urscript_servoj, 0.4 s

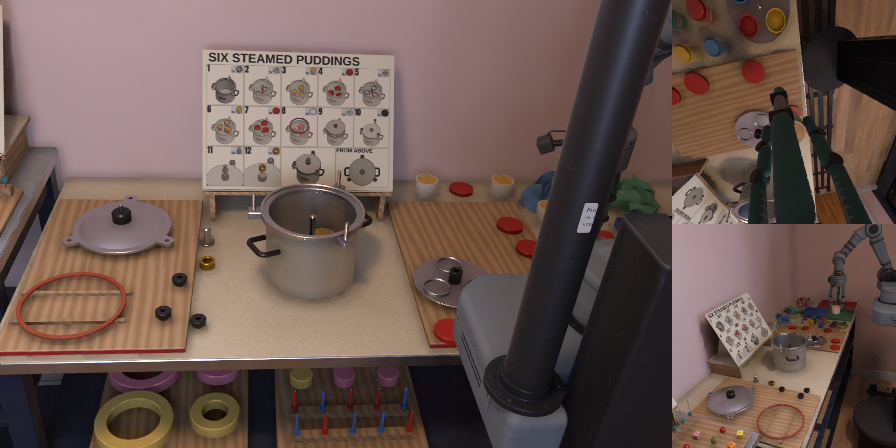R joints 75 -87 16 125 -12 46 58, 383 -93 218, 1 0 -100, -85 -53 0, 61. Torso joints 807. Base. Camera -600 474 864, 83 -12 -54, -10 -99 7
servoj([1.3113, -1.5197, 0.2741, 2.1764, -0.2124, 0.7970, 1.0195])
rq_move(134)
set_torso([0.807])
set_base([0.000, 0.000, 0.0000])

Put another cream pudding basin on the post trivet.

servoj([1.1077, -1.5118, 0.2746, 2.0185, -0.2652, 0.9873, 1.1578])
rq_move(141)
